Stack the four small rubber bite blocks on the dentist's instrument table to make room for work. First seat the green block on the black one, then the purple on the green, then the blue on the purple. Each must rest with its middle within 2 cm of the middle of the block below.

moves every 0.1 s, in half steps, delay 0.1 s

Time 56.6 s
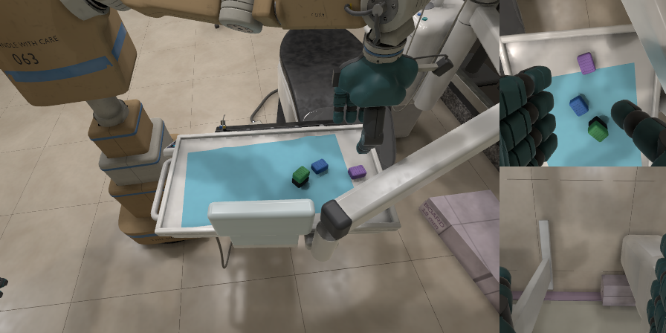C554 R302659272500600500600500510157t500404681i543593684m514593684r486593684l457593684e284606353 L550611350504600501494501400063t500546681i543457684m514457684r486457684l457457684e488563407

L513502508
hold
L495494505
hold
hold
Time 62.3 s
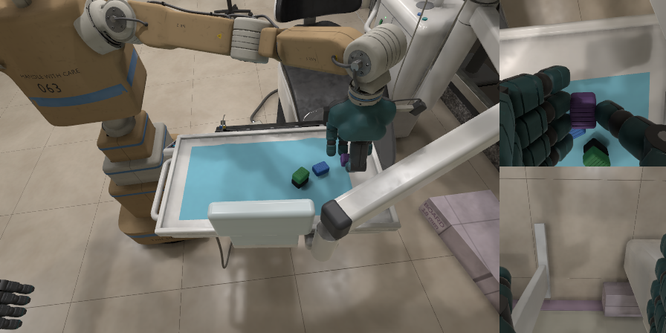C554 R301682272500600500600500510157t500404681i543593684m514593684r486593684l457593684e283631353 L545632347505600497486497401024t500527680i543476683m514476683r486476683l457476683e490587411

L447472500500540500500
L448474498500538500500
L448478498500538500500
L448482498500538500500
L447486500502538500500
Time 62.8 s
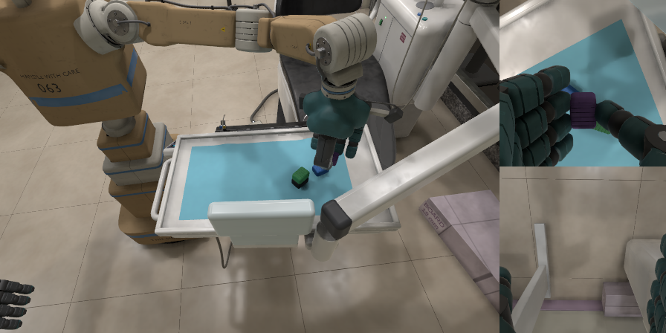C554 R301681272500600500600500510157t500404681i543593684m514593684r486593684l457593684e283631353 L532626346505600496452499412024t500527680i543476683m514476683r486476683l457476683e493585420

L447488500502538500500
L448492498502538500500
L450496498500536500500
L458500499500530500500
L469500501502522502500
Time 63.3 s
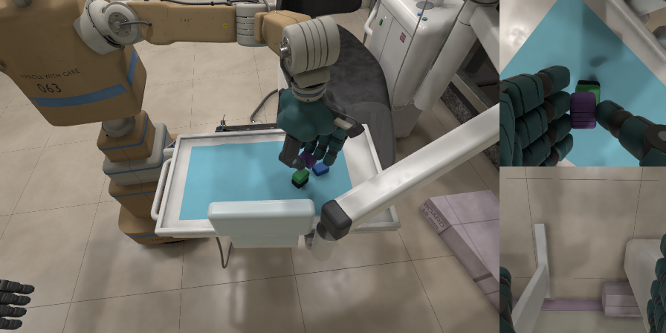C554 R301682272500600500600500510157t500404681i543593684m514593684r486593684l457593684e283631352 L519625345505600495425501434024t500527680i543476683m514476683r486476683l457476683e494583424

L483500503502512502500
hold
hold
hold
hold
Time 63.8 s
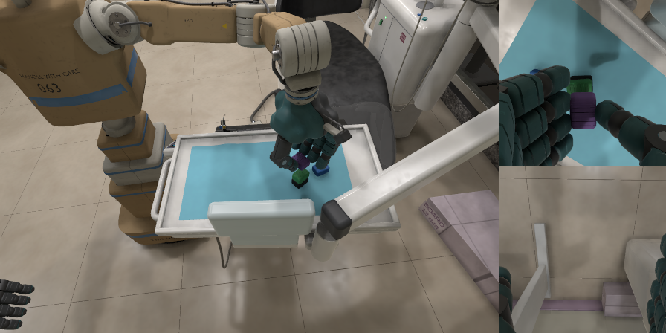C554 R302681272500600500600500510157t500404681i543593684m514593684r486593684l457593684e283631353 L516626344504600496420501440024t500527680i543476683m514476683r486476683l457476683e494584425

hold
L500496502
hold
L499496504
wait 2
L499518506500494500500
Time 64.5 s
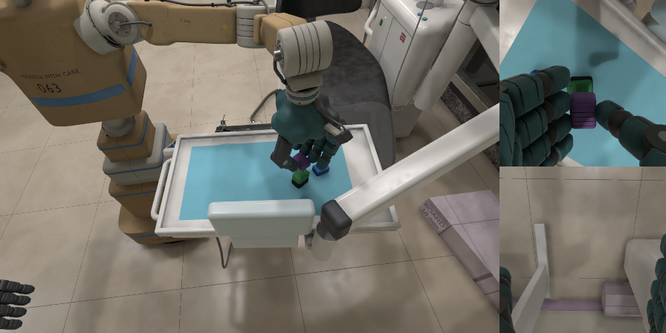C554 R302681272500600500600500510157t500404681i543593684m514593684r486593684l457593684e283631353 L516626344504600496420501440024t500527680i543476683m514476683r486476683l457476683e493584424

L501538508500488500500
L501542506500490500500
L499532504498494500500
L497522506
L497510506
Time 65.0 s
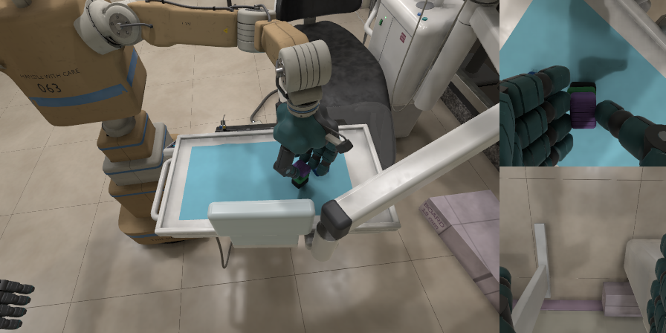C554 R302681272500600500600500510157t500404681i543593684m514593684r486593684l457593684e283631353 L517634344504600496424500435024t500527680i543476683m514476683r486476683l457476683e493588426

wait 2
L497496504
hold
Lt500490497i500505499m500505499r500505499l500505499
Lt500497499i500502500m500502500r500502500l500502500
Lt500501500i500499500m500499500r500499500l500499500
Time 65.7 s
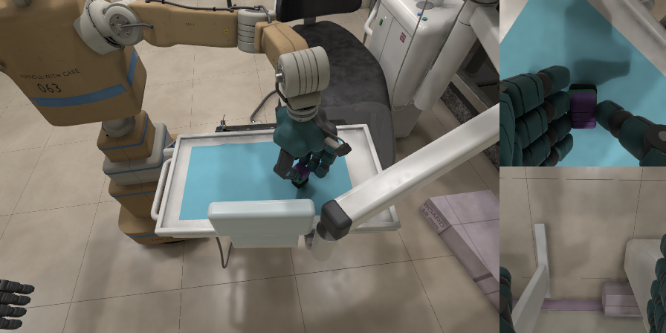C554 R301681272500600500600500510157t500404681i543593684m514593684r486593684l457593684e283631353 L517636345504600496425500434025t500527680i543476684m514476684r486476684l457476684e493588426

Lt500502500i500499500m500499500r500499500l500499500
Lt500502500i500498500m500498500r500498500l500498500
Lt500502500i500497500m500497500r500497500l500497500
Lt500506500i500494500m500493500r500494500l500494500
Lt500512500i500489499m500488499r500489499l500489499
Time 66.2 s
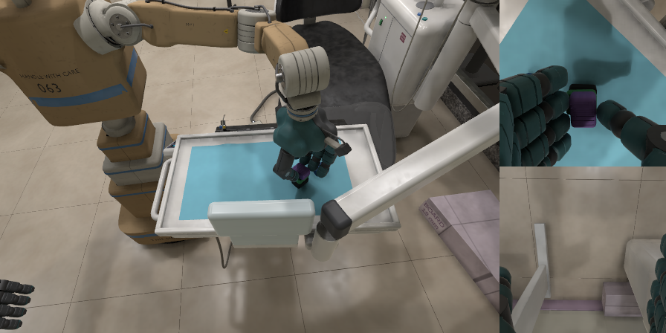C554 R302681272500600500600500510157t500404681i543593684m514593684r486593684l457593684e283631353 L517636345504600496425500434030t500530680i543473684m514473684r486473684l457473684e493588426

Lt500516500i500485499m500485499r500485499l500485499
Li500487500m500487500r500487500l500487500
Li500492500m500492500r500492500l500492500
hold
hold
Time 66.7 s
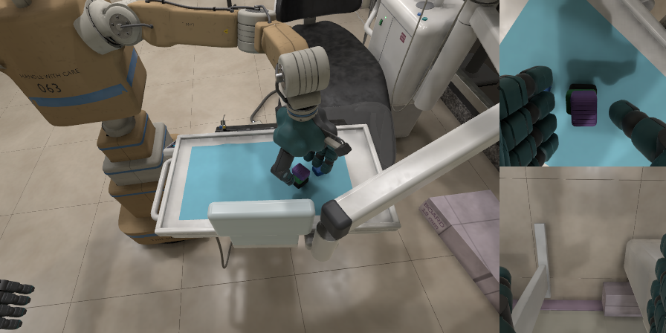C554 R302681272500600500600500510157t500404681i543593684m514593684r486593684l457593684e283631353 L517636345504600496425500434061t500545680i543457684m514457684r486457684l457457684e493588426

hold
L497492504
L497470506
L499448506498496498500
L505440509498474500500
L510450512497452504500
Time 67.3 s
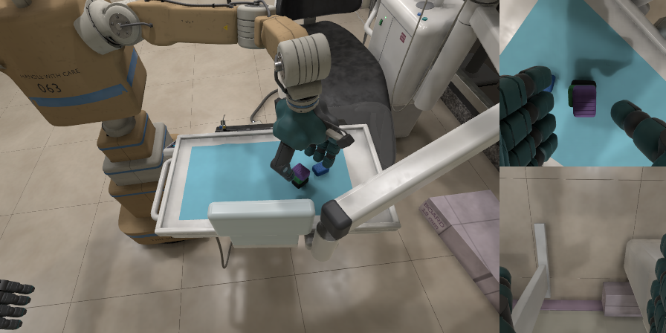C554 R302681272500600500599500510157t500404681i543593684m514593684r486593684l457593684e283631353 L517630345505600496427500432063t500546680i543457684m514457684r486457684l457457684e494585426

L521472520499440504500
L532494525501436504500
L536510528501436504500
L532518525499436504500
L530522525502436502500
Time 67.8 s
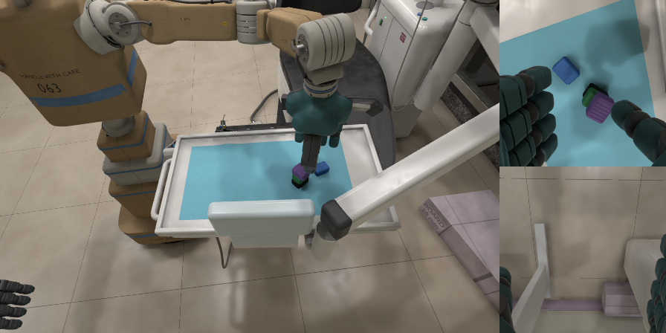C554 R302681272500600500600500510157t500404681i543593684m514593684r486593684l457593684e283631353 L525627349502600498476499403063t500546680i543457684m514457684r486457684l457457684e494582426

L527524522502438502500
L520522517502448502500
L514518514500462500500
L505508509500480498500
hold
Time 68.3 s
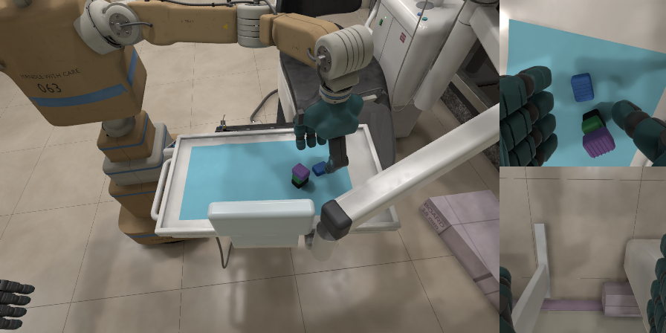C554 R302682272500600500600500510157t500404681i543593684m514593684r486593684l457593684e283631353 L532634353500600500524500403063t500546680i543457684m514457684r486457684l457457684e494584426

hold
hold
L497524506500504500500t500497500i500503500m500503500r500503500l500503500
L499550506498506502500t500499500i500501500m500501500r500501500l500501500
L499556506498506502500t500494500i500502500m500502500r500502500l500502500
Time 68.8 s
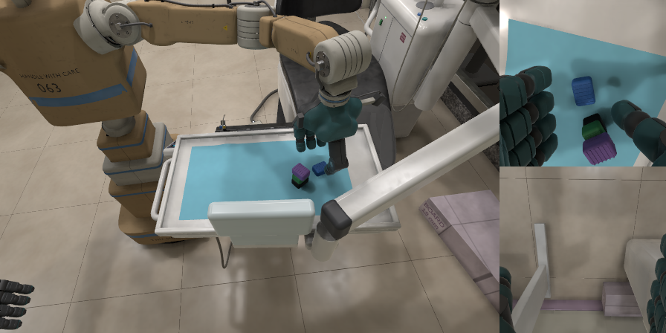C554 R301681272501600500600500510157t500404681i543593684m514593684r486593684l457593684e283631353 L531637353500600500523500403062t500545680i543458684m514458684r486458684l457458684e494586426

L499542506t500497500i500504500m500504500r500504500l500504500
L497526504t500495500i500502500m500502500r500502500l500502500
L497514504500500498500t500499500i500502500m500502500r500502500l500502500
Lt500496500i500501500m500501500r500501500l500501500
Lt500500501
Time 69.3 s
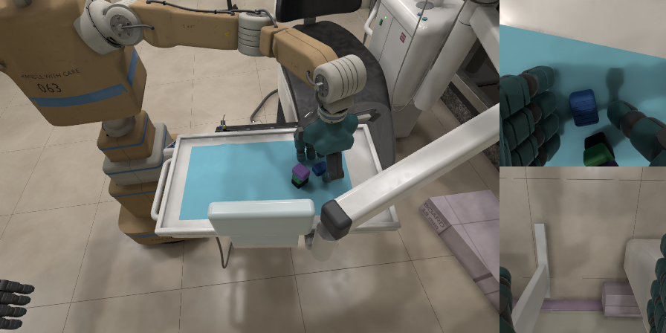C554 R301681272500600500600500510157t500404681i543593684m514593684r486593684l457593684e283631353 L532647353500600500521500402055t500541680i543460684m514460684r486460684l457460684e493591427

Lt500500501i500501500m500501500r500501500l500501500
Lt500501500
Lt500497500i500503500m500503500r500503500l500503500
Lt500491500i500508500m500508500r500508500l500508500
Lt500487500i500512500m500512500r500512500l500512500
Lt500487500i500512500m500512500r500512500l500512500
Lt500487500i500512500m500512500r500512500l500512500
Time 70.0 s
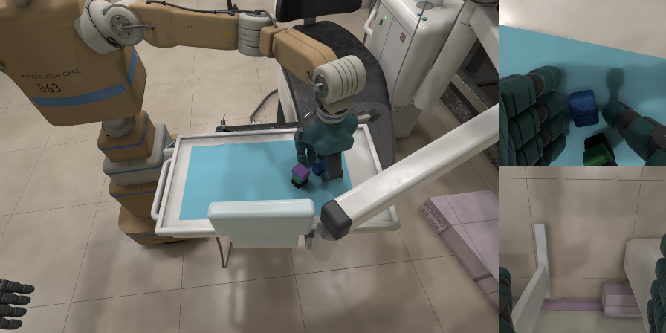C554 R301681272500600500600500510157t500404681i543593684m514593684r486593684l457593684e283631353 L532647353500600500521500402039t500534681i543469684m514469684r486469684l457469684e493591427

Lt500497499i500501500m500501500r500501500l500501500
Lt500494498i500501499m500501499r500501499l500501499
Lt500490495i500502498m500502498r500502498l500502498
Lt500488495i500504498m500505498r500504498l500504498
Lt500488497i500506499m500506499r500506499l500506499
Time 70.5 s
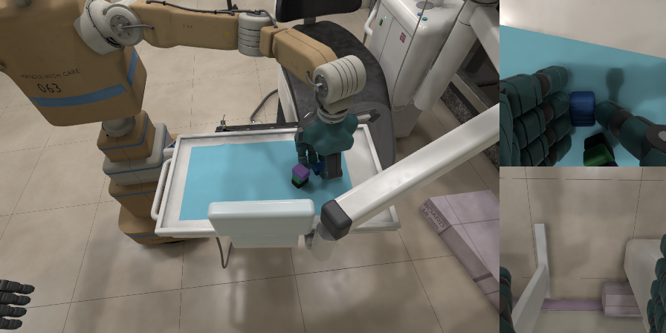C554 R302681272500600500600500510157t500404681i543593684m514593684r486593684l457593684e283631353 L532647353500600500521500402026t500526679i543475683m514475683r486475683l457475683e493591427

Lt500490497i500505499m500506499l500505499
Lr500506499
hold
L495492505
L495474505500502500500
L495452503498506498500
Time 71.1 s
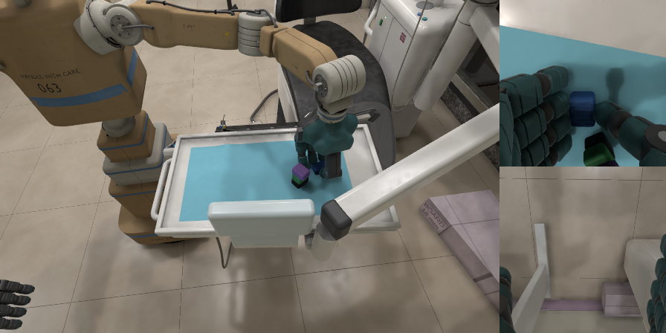C554 R302682272500600500600500510157t500404681i543593684m514593684r486593684l457593684e283631353 L532646353500600500521500402025t500526679i543475683m514475683r486475683l457475683e493591428

L494448501498518498500
L490454500500530500500
L488462498500534500500
L486462498500536500500
L482464497500536500500
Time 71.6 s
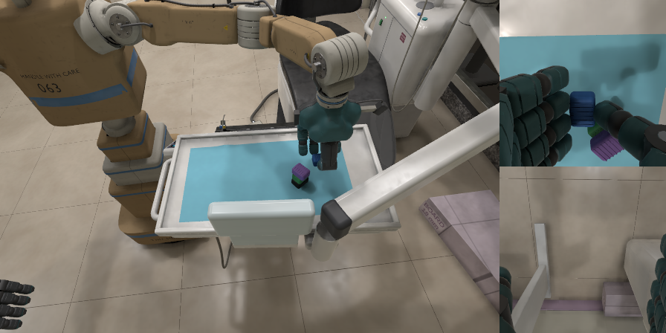C554 R301682272500600500600500510157t500404681i543593684m514593684r486593684l457593684e283631353 L530635352500600499498499400025t500526679i543475683m514475683r486475683l457475683e494586427

L481464495498536500500
L479466495498536500500
L479466495500534498500
L477468492500534498500
L477470490498536500500
